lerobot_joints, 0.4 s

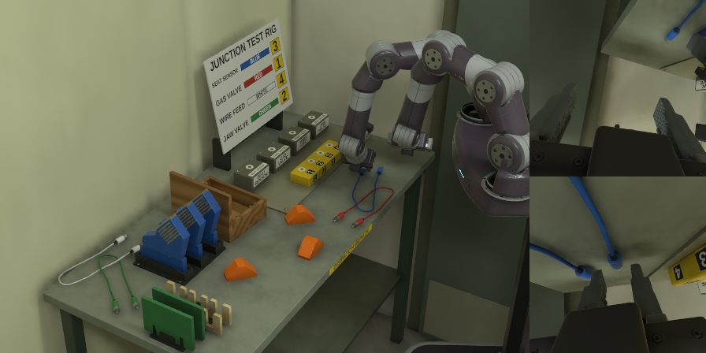R joints -3 54 31 86 -61 49 -10, 372 -318 35, -23 -67 -71, 94 -34 1, 32. L joints -45 27 41 100 112 48 14, 244 -217 169, -20 -78 -59, 97 -25 0, 94. Torso joints 784. Base. Camera 602 1967 1381, 3 -85 -52, -100 -3 0
{"right_j1.pos": -3.2, "right_j2.pos": 54.4, "right_j3.pos": 31.4, "right_j4.pos": 86.0, "right_j5.pos": -60.6, "right_j6.pos": 48.6, "right_j7.pos": -9.5, "right_grip.pos": 34, "left_j1.pos": -45.4, "left_j2.pos": 26.7, "left_j3.pos": 40.8, "left_j4.pos": 100.1, "left_j5.pos": 112.1, "left_j6.pos": 48.5, "left_j7.pos": 14.1, "left_grip.pos": 100, "t1.pos": 784.3, "forward.pos": 0.0, "left.pos": 0.0, "turn_left.pos": 0.0}

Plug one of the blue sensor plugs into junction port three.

{"right_j1.pos": -3.1, "right_j2.pos": 57.2, "right_j3.pos": 31.4, "right_j4.pos": 83.7, "right_j5.pos": -60.9, "right_j6.pos": 48.3, "right_j7.pos": -9.0, "right_grip.pos": 34, "left_j1.pos": -45.4, "left_j2.pos": 26.7, "left_j3.pos": 40.8, "left_j4.pos": 100.1, "left_j5.pos": 112.1, "left_j6.pos": 48.5, "left_j7.pos": 14.1, "left_grip.pos": 100, "t1.pos": 784.3, "forward.pos": 0.1, "left.pos": -0.1, "turn_left.pos": 0.0}
